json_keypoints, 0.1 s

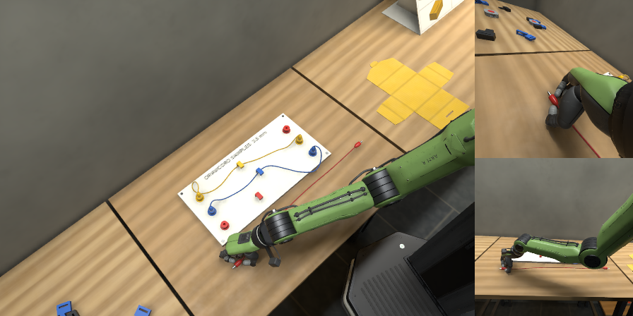R 624 -276 -3, 15 19 -97, 82 -57 2, 12, tips 17 27 107, 18 65 108, 7 44 75, -10 40 66. Base. Camera 684 17 1104, -16 -48 -86, -91 41 -6
{"arm": {"points": [605.7, -299.0, 113.0, 610.9, -267.2, -3.7, 636.9, -285.5, -3.1], "thumb": [16.9, 27.4, 106.8], "index": [17.8, 64.9, 107.5], "middle": [6.6, 43.6, 74.5], "ring": [-10.0, 40.1, 65.7]}, "base": [0.0, 0.0, 0.000]}

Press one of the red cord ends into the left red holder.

{"arm": {"points": [607.9, -299.4, 110.7, 613.0, -267.2, -5.9, 639.4, -285.6, -5.4], "thumb": [17.4, 26.7, 107.8], "index": [17.0, 64.7, 107.4], "ring": [-10.0, 40.1, 65.6]}, "base": [-0.2, 0.0, 0.000]}
